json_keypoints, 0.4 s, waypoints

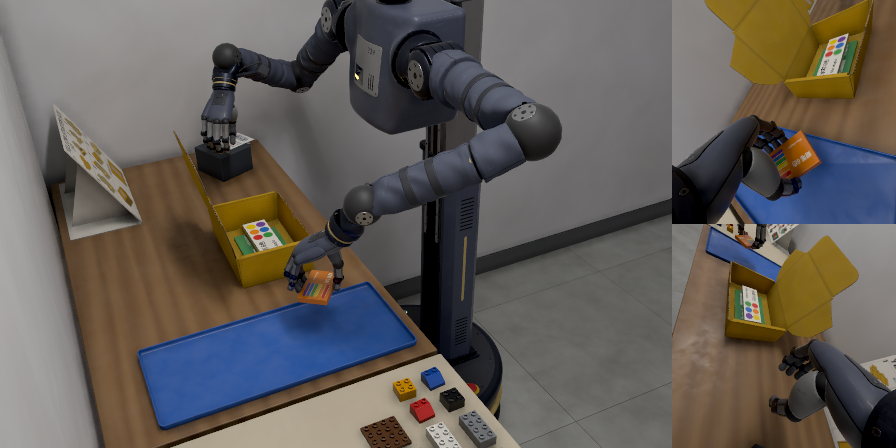R 405 -239 954, 0 0 -100, 58 81 0, 40, tips 15 19 124, 21 74 126, 4 74 126, -12 75 121, -27 77 109. L 407 353 899, -1 1 -100, -74 67 1, 53, tips 16 -12 124, 21 -80 125, 4 -79 125, -12 -78 121, -27 -88 110. Base. Camera 808 1440 1733, -32 -79 -52, -91 41 -5
{"right": {"points": [405.7, -238.3, 1073.7, 387.6, -263.2, 953.9, 422.7, -214.2, 953.6], "thumb": [15.0, 19.2, 124.1], "index": [21.0, 74.4, 125.7], "middle": [4.3, 74.4, 125.6], "ring": [-12.4, 74.7, 121.5], "little": [-27.0, 77.1, 108.8]}, "left": {"points": [408.2, 351.5, 1018.6, 380.5, 377.1, 899.0, 434.4, 328.3, 898.2], "thumb": [15.7, -11.8, 124.5], "index": [21.4, -79.7, 125.2], "middle": [3.9, -79.3, 125.2], "ring": [-12.3, -78.5, 121.5], "little": [-26.9, -87.9, 109.6]}, "base": [0.0, 0.0, 0.000]}

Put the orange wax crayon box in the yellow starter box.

{"right": {"points": [406.4, -238.5, 1074.1, 388.4, -263.7, 954.3, 423.4, -214.1, 953.9], "thumb": [14.9, 19.1, 124.2], "middle": [4.5, 75.0, 125.8], "ring": [-12.4, 74.6, 121.4], "little": [-28.1, 76.3, 109.1]}, "left": {"points": [420.7, 279.0, 1032.2, 393.5, 292.5, 912.5, 446.7, 267.9, 911.9], "thumb": [14.8, -34.8, 121.5], "index": [21.1, -67.3, 123.4], "middle": [3.9, -73.1, 124.2], "ring": [-12.8, -75.9, 121.7], "little": [-27.0, -89.4, 109.5]}, "base": [0.1, 0.1, 0.000]}
